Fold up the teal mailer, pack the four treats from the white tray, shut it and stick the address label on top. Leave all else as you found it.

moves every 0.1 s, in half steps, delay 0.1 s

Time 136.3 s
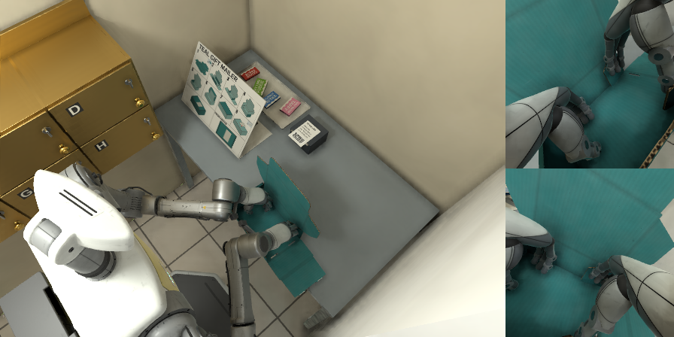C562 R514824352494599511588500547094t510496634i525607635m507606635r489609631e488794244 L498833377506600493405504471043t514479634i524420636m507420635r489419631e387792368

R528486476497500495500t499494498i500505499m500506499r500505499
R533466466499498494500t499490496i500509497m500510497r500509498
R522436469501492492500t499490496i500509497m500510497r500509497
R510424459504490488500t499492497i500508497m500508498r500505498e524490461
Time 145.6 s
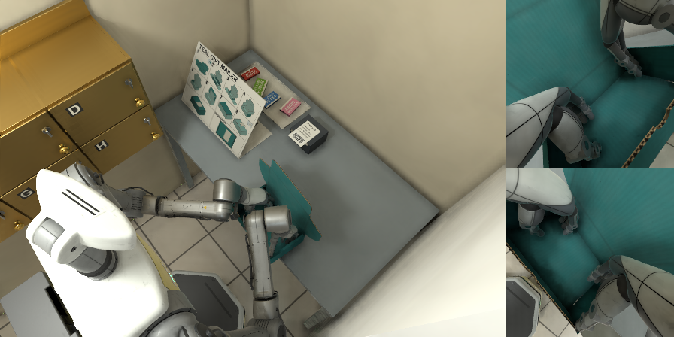C562 R513819340475583451562553558091t510501636i524606637m507609636r494612631e504787262 L500833377507599492404505471044t514479634i524420636m505418636r489419631e387793368

R506498497498504498500t500498499i500500499m499498500r494498501
R510498497498500502500t501505500i500495500m499496500r495494501
R516496498497496508500m499495500 Lm500503502
R519496497497494510500t501504500i500496500m499495500 Lt500502501
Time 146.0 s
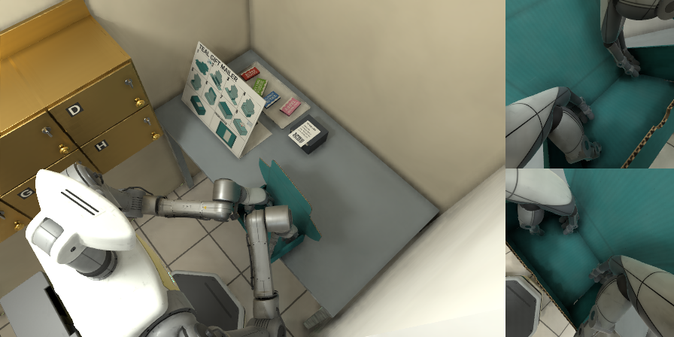C562 R513819340474582449559555559094t510496634i524606636m507608635r493610631e505787263 L499833377507599492404505471044t514479634i524420636m506418636r489419631e387793368

R519496497497494508500t500503500m499499500r495495500
R513502494502496498500t500512501i500493501m499497500r495496500 Lm499504501
R507508493508500489500t500499500i501500500m499499500
R503512490510504485500t500497500i500502500r495497501
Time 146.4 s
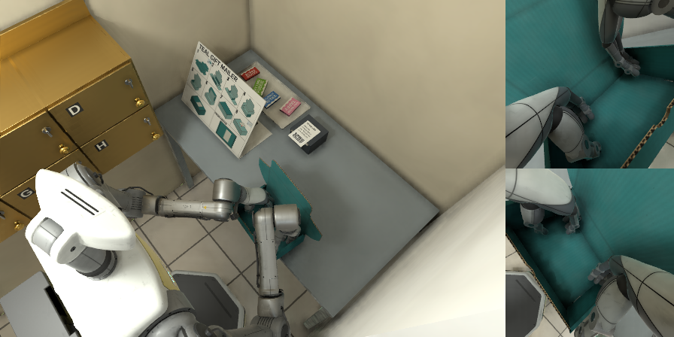C562 R515819339474582448552557563082t511504634i525600636m507604635r493606631e506786261 L499833377507599492404505471044t514479634i524420636m506418636r489419631e387793369

R503514490508504485500r494497501
R503516490506504487500 Lm499505501
R503518490506504489500r493498501
Rt500504501i500499500m500499500r495498501 Lm499506501
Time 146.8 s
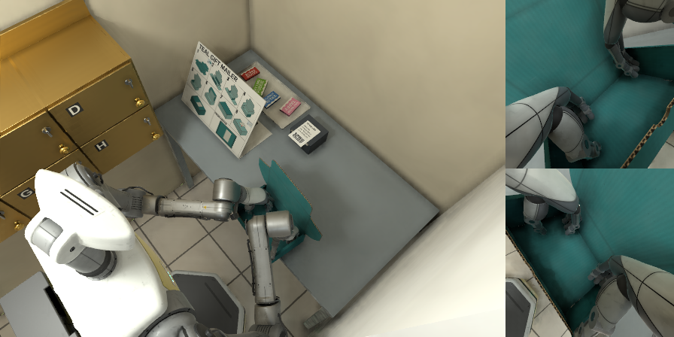C562 R514822340482587454557547567091t510496634i525604636m507604635r493603631e505787257 L499833377507599492404505471044t514478634i524420636m506417636r489419631e387792369

Rt500510501i500497500m500498500r496497500
Rt501512502i500496501r496502500
Rt501511502i500498501r496498500 Lm499507500
R503512490t500510502
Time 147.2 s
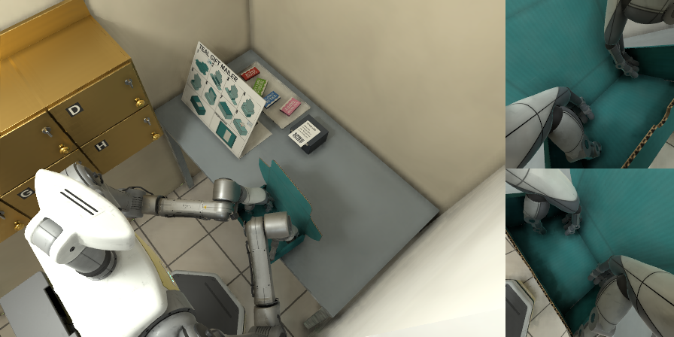C562 R514822340482587455557547568090t510495633i524601636m507603635r493602631e505787257 L499833377507599492404505471044t514479634i524420636m506418636r489419631e387792369

R505512493496508499500t500508501i500502499m499500500r496499501
R505510493492512503500t500504501i500504499m499502500r496502501 Lm499508500
R505508493489514505500t500501500i500505499m499503500r496504501
R505506493489512505500r495504501
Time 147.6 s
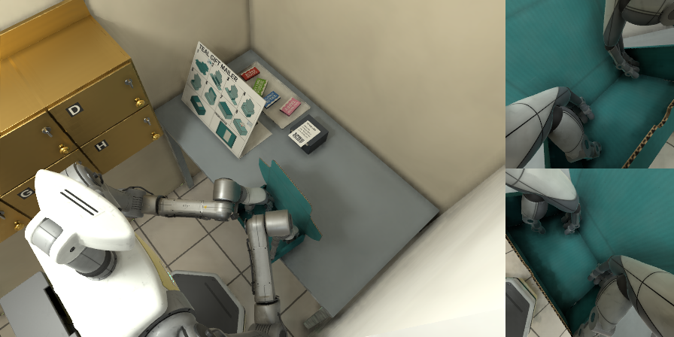C562 R514822340479585452558551564092t510496634i525603636m507604635r494603631e505787260 L500833377507599492404504471044t514479634i524420636m506418636r489419631e387792369

R505504491492510501500r494504501
R508504489r493504501 Lm500508500
R508504487496508497500 Lm500509500
R510504485496510497500r492503501
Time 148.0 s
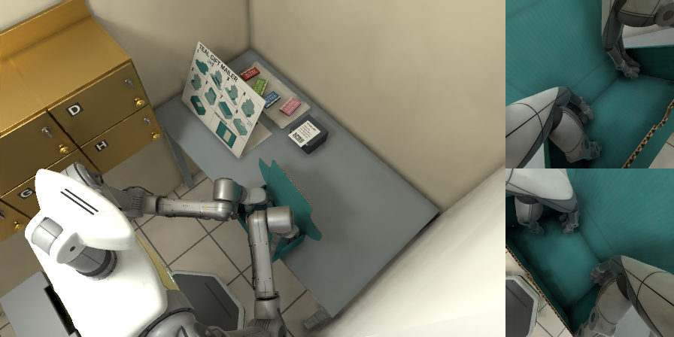C562 R514822340477583450559553561093t510496633i525605636m507606635r494606631e505787262 L499833377507599492404504471044t514479634i524420636m507418636r489419631e387793369

Rr491503501
Rr489502501 Lt499503500
Lm499508499
Rr488502500
R510504489t500503500i500499500m499498500r491501500 L490526499t499505501i500498500m498506500r500498500
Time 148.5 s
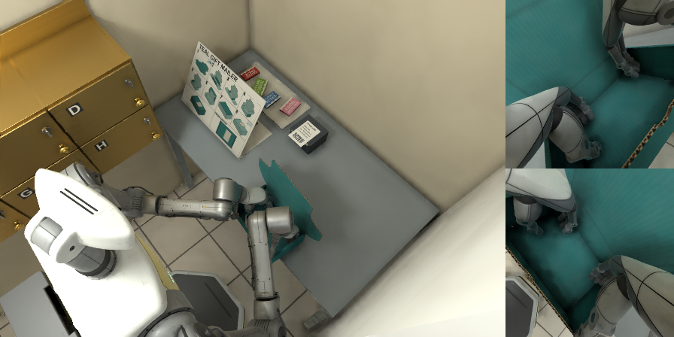C562 R514821340476584450560553561094t510496633i525605636m507607635r494607631e504787261 L499833377507599492404504471042t514478634i524420636m507421635r489419631e387792369

R504500499505506495500t501506500i500495500m499495500r494497500 L492514499500500500500m499503501
R497494510513504492500t501509500i500492500m499491500r495493500 L492500497503500494500t499507501m499501501r500499500
R494492517520504489500t502511500i500490500m499490500r496491500 L497492494504500488500t499508501m499499501
R491494521524502487500t502511501i500490500m500489500r498489500 L503486490504500482500m500496500
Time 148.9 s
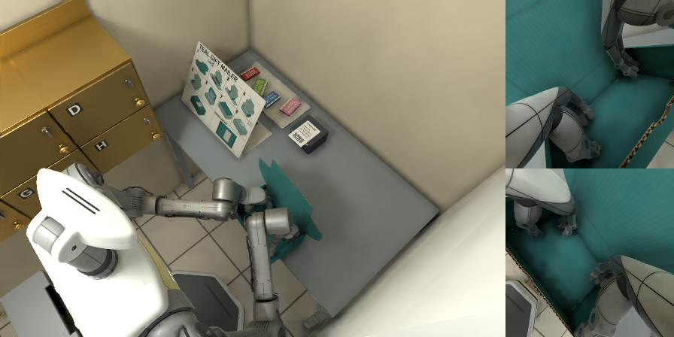C562 R514821342479587456561547564079t511503633i524598636m506600635r490602631e503788259 L499832377509599493404506471043t513481634i524418636m506424635r488417631e385793367

R493502519528500488500t502511501i500490500m500489500r500489500 L510492485507500477500t500502500m501494500
R498510516532500488500t502510500i500490500m500489500r500489500 L515502482507502475500t501497500
R502514514532500488500t500503500i500498500m500499500 L510504485506502485500
R504516515532500488500t501516497i500490499m500495499r500494500 L503504494503500494500t501496500
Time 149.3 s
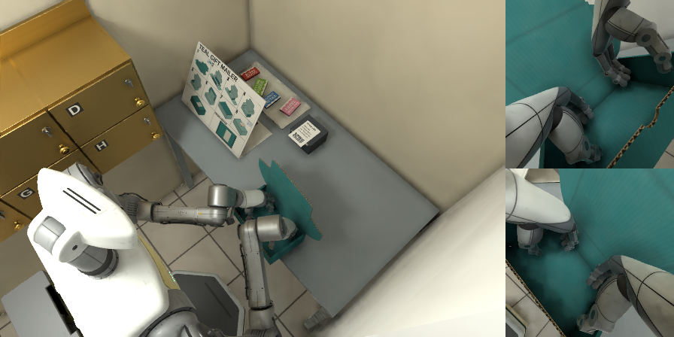C562 R514822348487596476565526572052t513517634i524586636m506586635r489587631e500790252 L502831375524597497406522473050t513484635i524418636m506418635r489417631e381794361

R504516515534500488500t500499500i500497500m500497500r500499500 Lt501497499
R504518513534498487500t500498500i500499500m500499500r500498500e481504449 Lt501496499
R505520509532496484500t499495501i500502500m500498500
R505520507532496484500m500498500
